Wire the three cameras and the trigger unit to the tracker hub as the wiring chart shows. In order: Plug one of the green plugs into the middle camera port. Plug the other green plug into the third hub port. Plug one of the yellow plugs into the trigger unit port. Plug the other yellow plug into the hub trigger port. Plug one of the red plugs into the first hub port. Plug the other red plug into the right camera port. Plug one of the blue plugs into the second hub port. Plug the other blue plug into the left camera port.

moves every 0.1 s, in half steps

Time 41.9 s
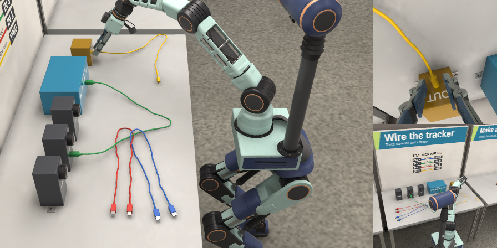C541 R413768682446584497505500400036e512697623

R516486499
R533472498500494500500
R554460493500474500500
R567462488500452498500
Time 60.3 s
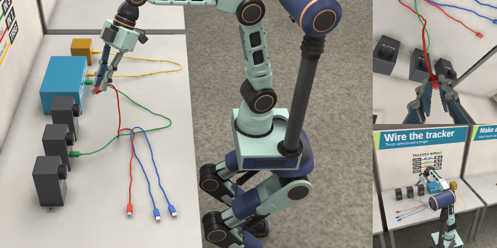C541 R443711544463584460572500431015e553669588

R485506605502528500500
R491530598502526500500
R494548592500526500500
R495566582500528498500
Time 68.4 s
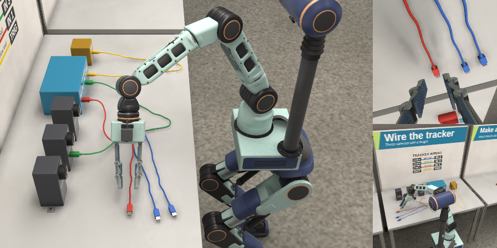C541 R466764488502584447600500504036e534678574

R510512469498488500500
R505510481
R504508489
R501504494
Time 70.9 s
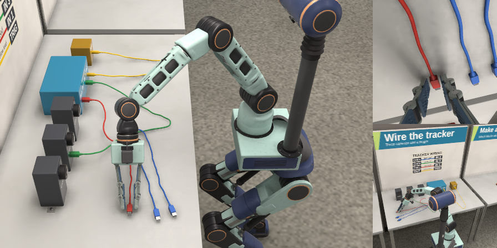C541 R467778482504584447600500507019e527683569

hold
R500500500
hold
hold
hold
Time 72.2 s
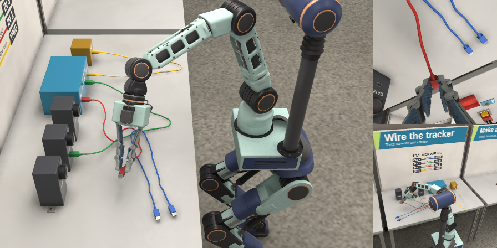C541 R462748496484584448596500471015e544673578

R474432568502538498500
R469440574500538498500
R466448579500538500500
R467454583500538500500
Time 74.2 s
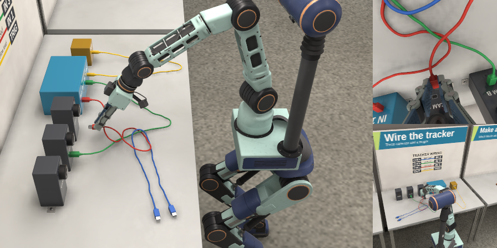C541 R433767560446584498505501400015e548671583

R492506501
R496504499
hold
hold
R491496506500500502500
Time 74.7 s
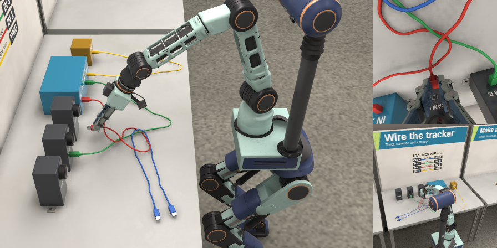C541 R432768560447584498505501400015e547672582

R480494511
R475494514
R474496512500500502500
R478500510
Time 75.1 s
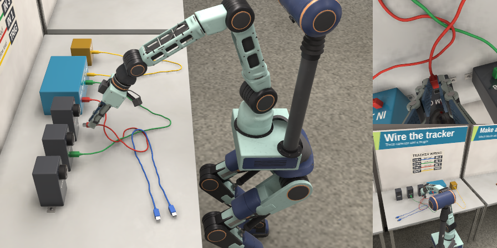C541 R428767562446584498505500400015e544673582

R481504507
R485506503
R486506500
R486504500
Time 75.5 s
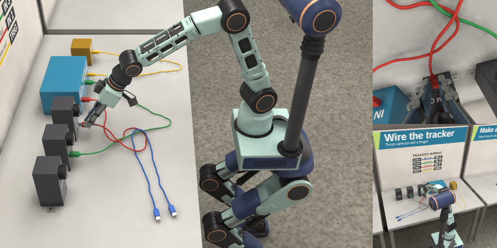C541 R424768563445584498505500400015e541674582

R488502500
R488502500
R486500498
R488498500500500502500
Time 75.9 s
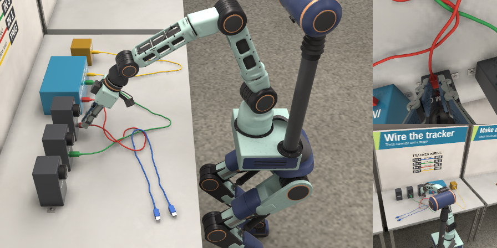C541 R422768563446584498505500400015e538675581

hold
hold
R490498500
R484498499
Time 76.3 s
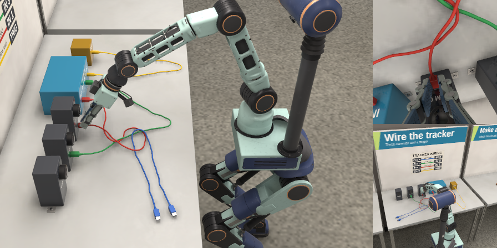C541 R421768563446584498505500400015e538675581

R476500500
R472500499
R478500500
hold
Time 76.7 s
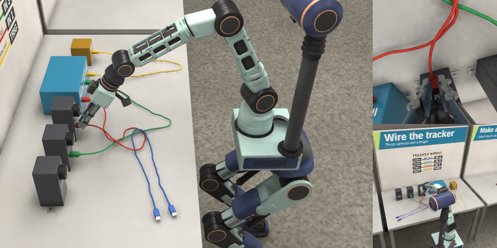C541 R419768563447585498505500400015e536676581

R480500500
hold
R482500501
R492500501
R502500502
R504500501
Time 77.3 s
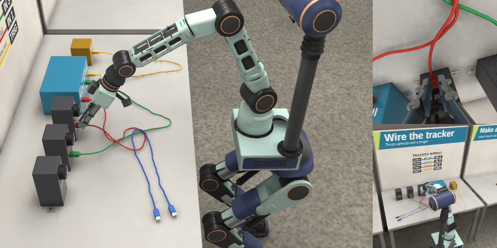C541 R419768563445584497505500400015e537675581

hold
hold
hold
R502498502500500500521
R500498502
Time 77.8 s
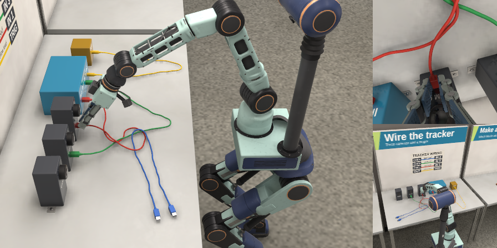C541 R420768563445583497505500400016e537675581

hold
hold
hold
hold
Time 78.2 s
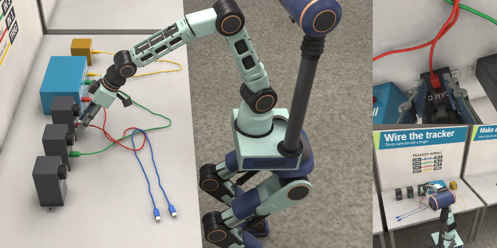C541 R420768563445583497505500400036e537675581

R515488497
R532472491500496500500
R553460475500480500500
R569460457500462498500
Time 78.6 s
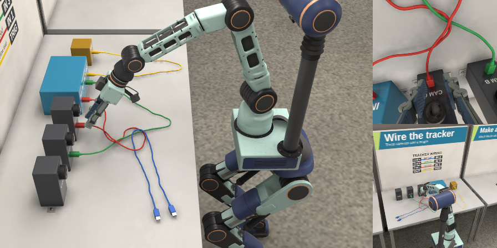C541 R428762559445583492515500401036e544672584

R573468442500452498500
R574478428500448500500
R571486419500448500500
R568492415500448498500
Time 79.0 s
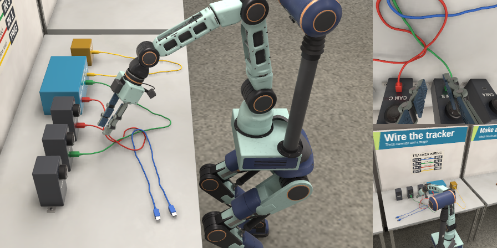C541 R444757544452583473551501414036e555669588

R564498412500446498500
R564502412500446498500
R562504414498448498500
R560506411498448498500
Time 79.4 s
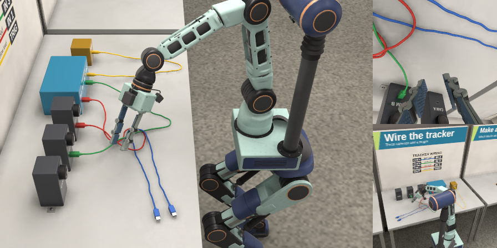C541 R458758524467584456580500440036e556669588

R559506411500448498500
R561508409500446498500
R560510411498446500500
R558512413498448500500e466510476
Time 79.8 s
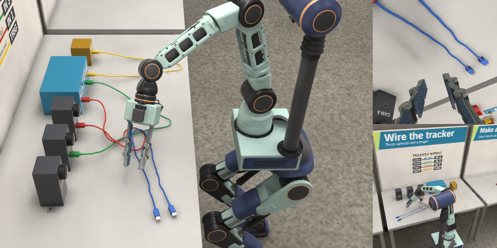C541 R471760505487584447597500477036e551670585

R558512413500450498500
R556516414500450498500
R550516424498454500500
R542516436498462500500
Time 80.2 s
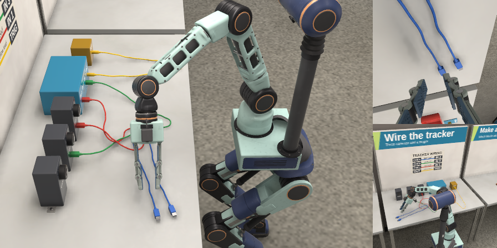C541 R482763487507584447599499513036e541674579

R530514455500474500500
R520514469500482500500
R511512482
R506510489498498500500
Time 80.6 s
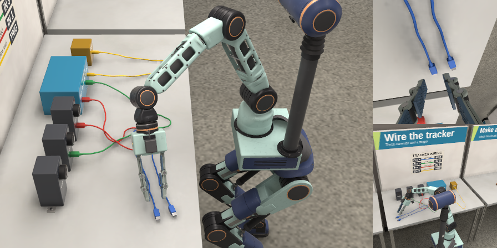C541 R486766481513584448597499524036e536677575

R503506492
hold
R500502500
hold
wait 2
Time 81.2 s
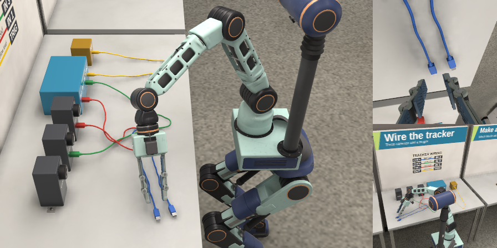C541 R486766480513584447597499524036e536677575

R501516494500498500500
R500532490
R500540490502498500500
R501540494502496500500
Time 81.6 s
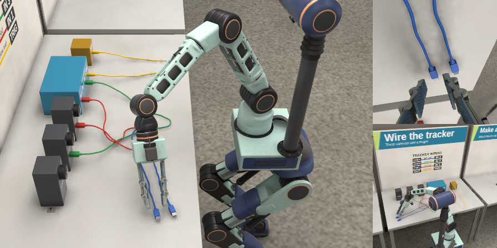C541 R486772479514584448597499525036e533679573

R500532498500498500500
R498520500
R500510500
hold
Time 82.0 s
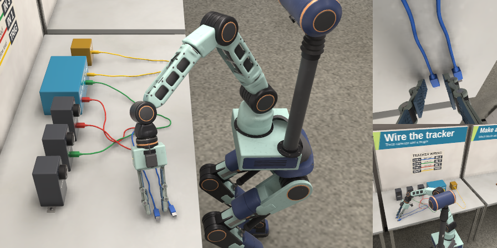C541 R487777478515584448597499526036e531680572

R500502500
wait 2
R500502500
R500504498500500500464
hold
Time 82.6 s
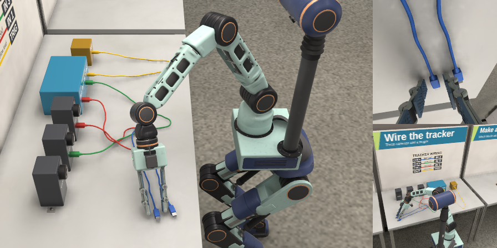C541 R487778478515584448597499526035e530680572

hold
hold
hold
hold
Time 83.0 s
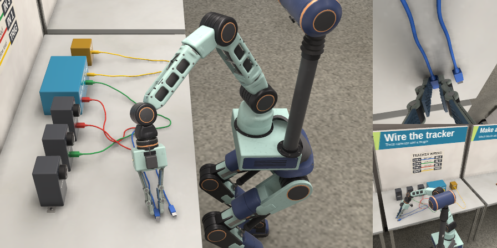C541 R487778478515584448597499526015e530680572

hold
hold
R499480506
R496456511500502500500
R490428523500512500500
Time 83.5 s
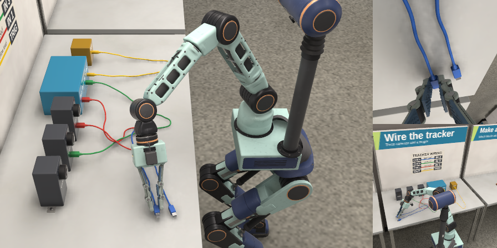C541 R486773479514584448597499525015e532679573

R486412534500524500500
R481406547500530500500
R476410555500530500500
R468418563500530500500
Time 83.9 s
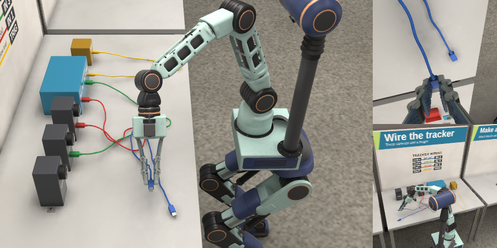C541 R483756487504584446600500508015e546672580

R467424569500530500500
R464430575500530500500
R462436577500530498500
R459440582500532498500
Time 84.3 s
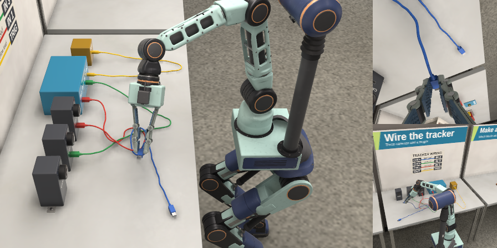C541 R474738505490584446598500482015e556669586

R459446584500530500500
R458450588500530500500
R456456590500530500500
R455462592502532500500
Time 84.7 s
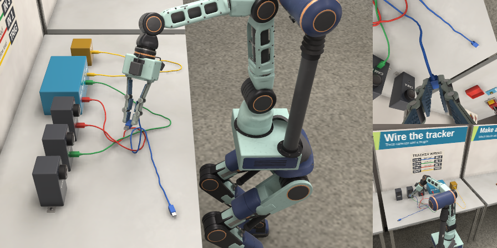C541 R467728522480584449593499462015e563668590

R455466596502532500500
R457476596500530500500
R458484598500530502500
R461494603500532502500
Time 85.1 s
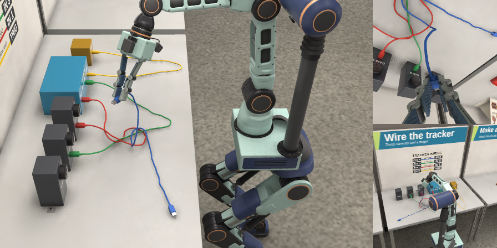C541 R456721546467584456579499439015e565667592

R464506599502530500500
R464520601502532500500
R468532598500532500500
R475544597500532500500
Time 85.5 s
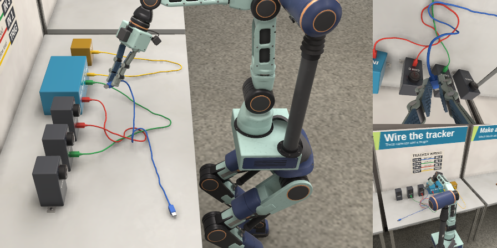C541 R448725568457583465563499422015e566667593

R478556591502530500500
R481566584502530500500
R486572579502532500500
R485574574502532500500
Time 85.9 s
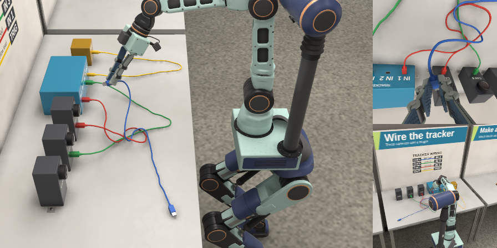C541 R444737585451583474546499411015e565667594

R481576574502530500500
R475580573500530500500
R471578570500532500500
R465570559502530500500
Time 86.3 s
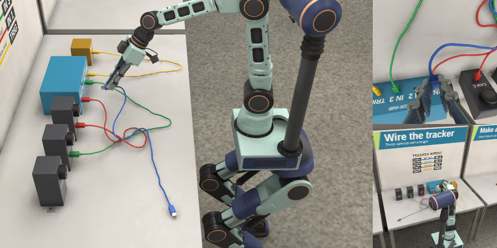C541 R439756602446584488521499402015e558668595

R462562544502524500500
R467546527502518502500
R473530515502512502500
R482516507500506500500
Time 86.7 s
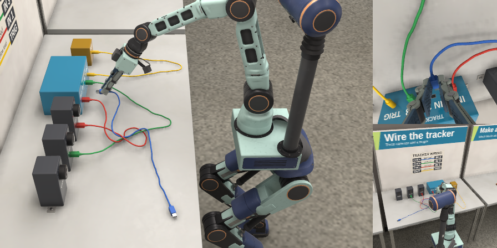C541 R432767610445583497506500400015e548670596

R487510504500502500500
R492506501
R496504499
R498502500
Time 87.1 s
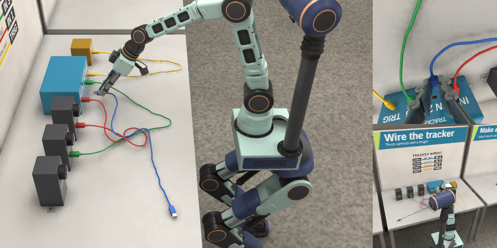C541 R430769610445583497505500400015e546671596

hold
hold
hold
R491496505
R480494509
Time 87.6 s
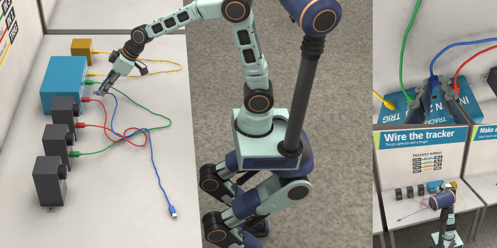C541 R429768610445583497506500400015e545671596

R473494514
R473494514
R476498510500500500500
R481502507
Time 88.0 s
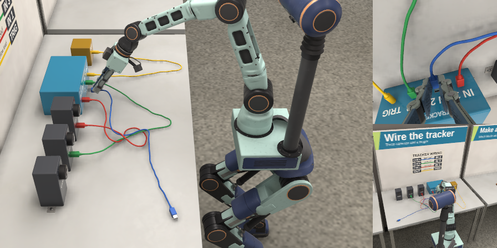C541 R424767613445583497506500400015e540673597

R485506503
R488504500
R488504500
R486504500
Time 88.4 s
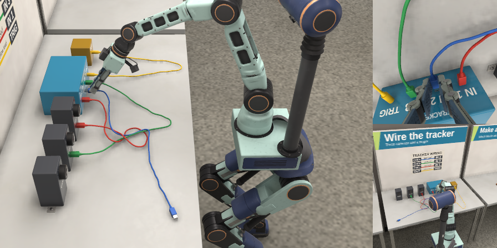C541 R421768613445583497505500400015e537674597

R484502499
R486498498
R488498498
hold
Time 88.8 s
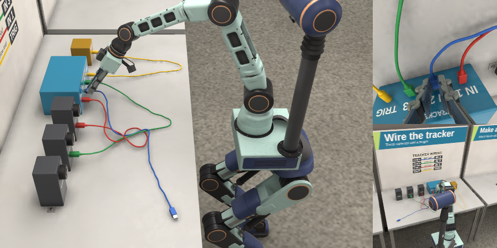C541 R418769613446584497505500400015e535675597

hold
R490500500
R482500499
R476500498
